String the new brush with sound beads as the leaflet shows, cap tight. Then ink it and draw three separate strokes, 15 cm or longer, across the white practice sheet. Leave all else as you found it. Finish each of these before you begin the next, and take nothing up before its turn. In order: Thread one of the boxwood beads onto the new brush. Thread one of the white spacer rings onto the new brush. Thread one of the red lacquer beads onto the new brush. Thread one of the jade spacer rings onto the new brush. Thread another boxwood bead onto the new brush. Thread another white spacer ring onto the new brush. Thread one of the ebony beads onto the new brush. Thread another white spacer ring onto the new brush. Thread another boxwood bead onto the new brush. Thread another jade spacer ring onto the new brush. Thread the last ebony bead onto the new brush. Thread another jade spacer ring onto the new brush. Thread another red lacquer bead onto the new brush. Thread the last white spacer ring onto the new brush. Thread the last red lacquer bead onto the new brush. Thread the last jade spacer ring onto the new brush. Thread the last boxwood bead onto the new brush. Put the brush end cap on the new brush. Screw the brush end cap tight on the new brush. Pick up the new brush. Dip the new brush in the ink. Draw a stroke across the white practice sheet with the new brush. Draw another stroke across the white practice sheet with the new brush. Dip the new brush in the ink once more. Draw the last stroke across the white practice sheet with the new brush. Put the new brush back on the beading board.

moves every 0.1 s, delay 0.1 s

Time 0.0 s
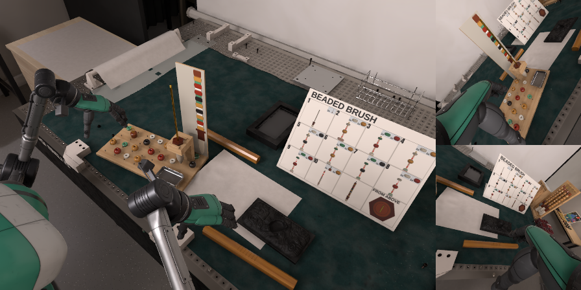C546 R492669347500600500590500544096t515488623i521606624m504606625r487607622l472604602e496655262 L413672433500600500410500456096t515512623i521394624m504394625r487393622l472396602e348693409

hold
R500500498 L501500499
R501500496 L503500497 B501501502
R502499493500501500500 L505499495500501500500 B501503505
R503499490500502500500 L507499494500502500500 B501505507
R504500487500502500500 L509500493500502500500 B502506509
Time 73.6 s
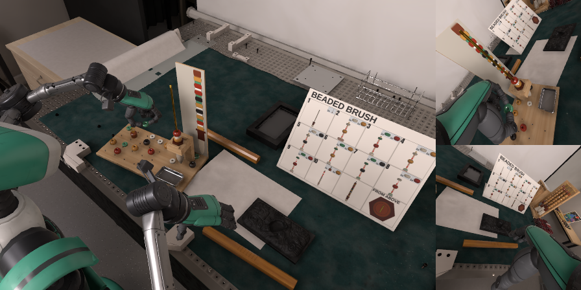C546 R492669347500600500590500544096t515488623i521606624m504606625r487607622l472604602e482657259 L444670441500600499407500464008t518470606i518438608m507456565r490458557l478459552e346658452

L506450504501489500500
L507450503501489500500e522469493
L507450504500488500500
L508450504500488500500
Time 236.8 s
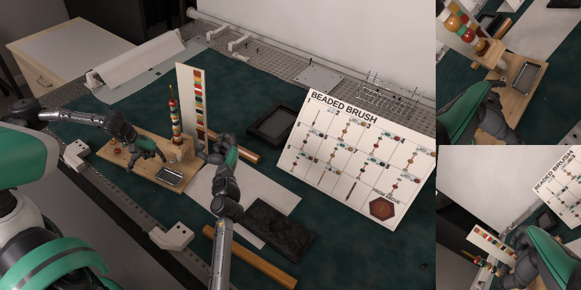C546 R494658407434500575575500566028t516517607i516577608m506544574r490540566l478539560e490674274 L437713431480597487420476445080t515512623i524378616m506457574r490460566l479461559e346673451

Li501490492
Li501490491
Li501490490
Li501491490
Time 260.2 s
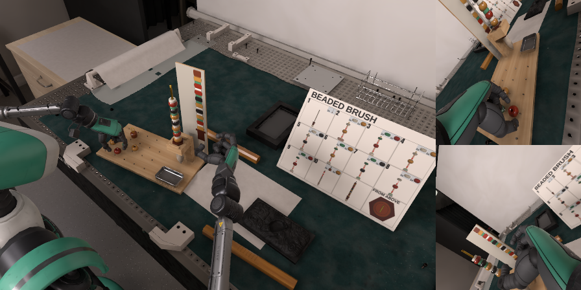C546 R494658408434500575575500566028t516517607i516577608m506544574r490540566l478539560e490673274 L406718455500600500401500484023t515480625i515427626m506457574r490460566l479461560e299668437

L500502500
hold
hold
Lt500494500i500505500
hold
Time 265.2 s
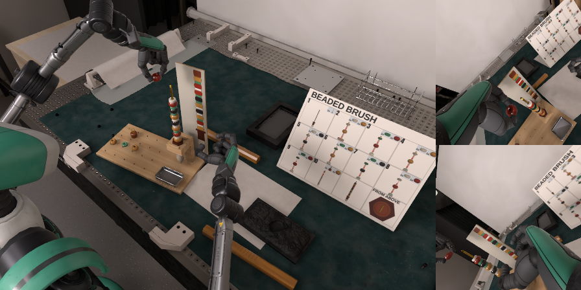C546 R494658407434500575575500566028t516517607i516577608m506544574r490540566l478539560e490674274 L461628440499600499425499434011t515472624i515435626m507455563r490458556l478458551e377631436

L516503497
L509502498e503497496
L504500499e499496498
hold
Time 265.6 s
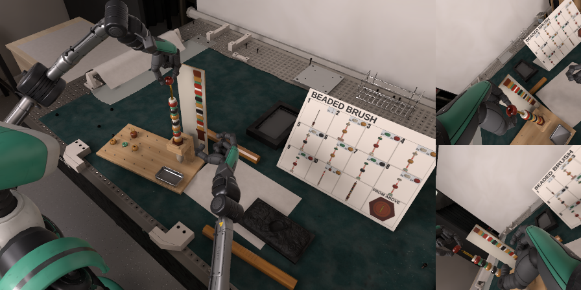C546 R494658407434500575575500566028t516517607i516577608m506544574r490540566l478539560e491674274 L467630439500600500425499434011t515472624i515435626m507455563r490458556l478458551e379630433

hold
hold
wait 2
L499501500
L499503500
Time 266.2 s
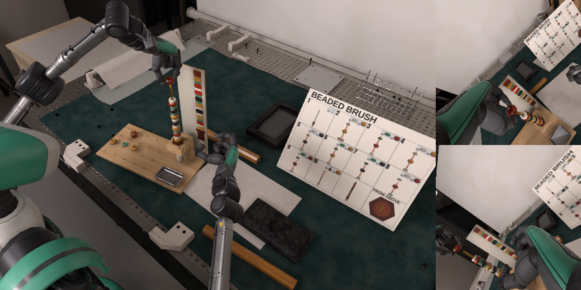C546 R494658408434500575575500566028t516517607i516577608m506544574r490540566l478539560e490674274 L467630439500600500425500434011t515472624i515435626m507455563r490458556l478458551e379630434

L500503500
L500503500
L500503500
L500504500
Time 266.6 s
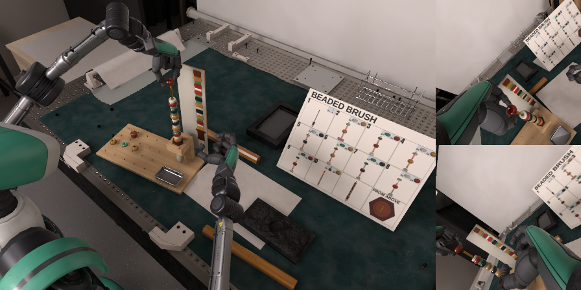C546 R494658408434500575575500566028t516517607i516577608m506544574r490540566l478539560e490674274 L467631439500600500425500434011t515472624i515435626m507455563r490458556l478458551e379631434

L500505500
L500505500
L500504500
L500504500
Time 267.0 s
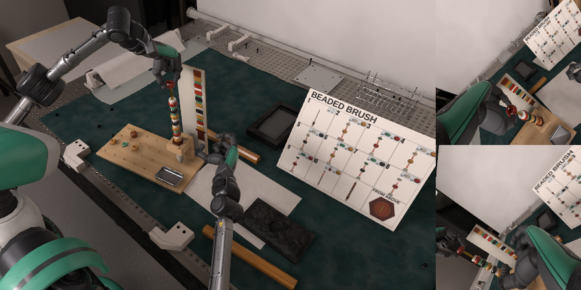C546 R494658408434500575575500566028t516517607i516577608m506544574r490540566l478539560e490674274 L467633439500600500425500434011t515472624i515435626m507455563r490458556l478458551e378632435

L500504500
L500504500
L500504499
L500504499
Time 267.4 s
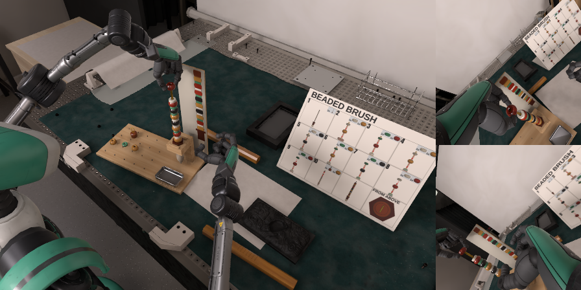C546 R494658408434500575575500566028t516517607i516577608m506544574r490540566l478539560e490674274 L467635439500600500425500434011t515472624i515435626m507455563r490458556l478458551e378633436

hold
L500501500
hold
hold
Lt500489498r500499500
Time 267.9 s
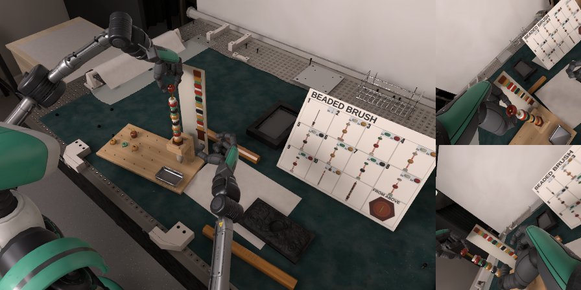C546 R494658408434500575575500566028t516517607i516577608m506544574r490540566l478539560e490674274 L467636439500600500425500434011t515472624i515435626m507455563r490458556l478458551e378634436

Lt500495499i501504499
Lt500510502i500488502m500500502r500500501
Lt500527502i499471501m500501504r500500503l501501502
Lt500535499i499468499m500503508r500502507l501502505
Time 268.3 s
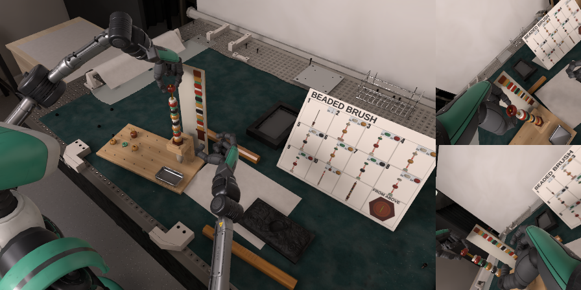C546 R494658408434500575575500566028t516517607i516577608m506544574r490540566l478539560e490674274 L467636439500600500425500434039t515490627i514415628m507456566r490458558l479459552e378634436

Lt501527497i501475497m500501508r500501505
Lt500516497i501485497m500500506l500501506
Lt500508498m500499504r500500502
Lr500500502l500501502
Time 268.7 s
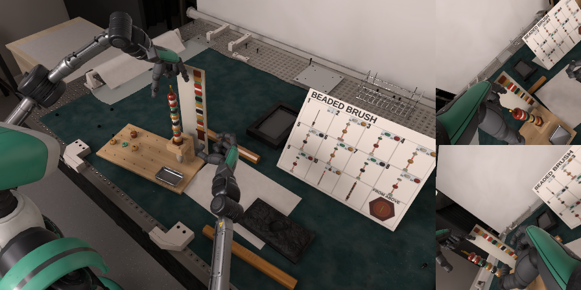C546 R494658408434500575575500566028t516517607i516577608m506544574r490540566l478539560e490674274 L467636439500600500425500434070t515511623i515396624m507457573r490459563l479461558e378634436

Lr500500502l500500501
Lr500500502
hold
hold
Lr500501501
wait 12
L495499502t500490501i500505501
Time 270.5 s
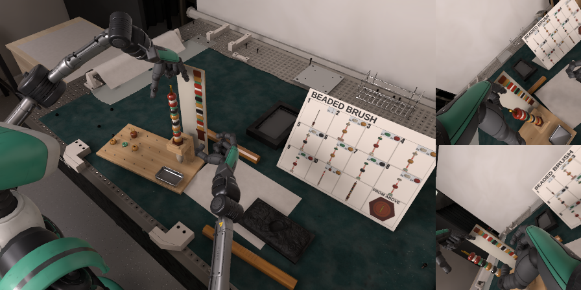C546 R494658408434500575575500566028t516517607i516577608m506544574r490540566l478539560e490674274 L467636439500600500425500434071t515512623i515396624m507457575r490460566l478461559e378634436

L489499505t500485501i500510501
L481498508t500485499i500512501
L474499511t500488493i500508498
L468504515500501500500t501488485i500508490
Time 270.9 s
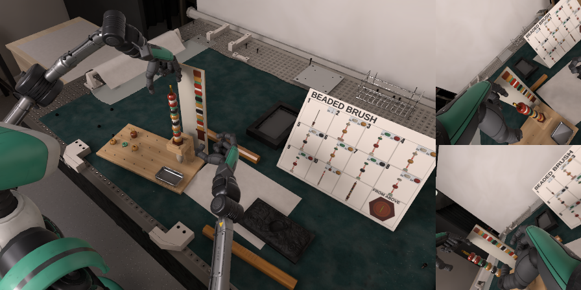C546 R494658407434500575575500566028t516517607i516577608m506544574r490540566l478539560e490674274 L459636443500600500425500434043t515492620i515411625m507457575r490460566l478461559e373635440

L464512517500502500500t501490485i501511483e464513519
L465524517500503500500t501490490i501510485
L468533515500504500500t501490495i501510491
L472540513500504501500t500497499i500502497
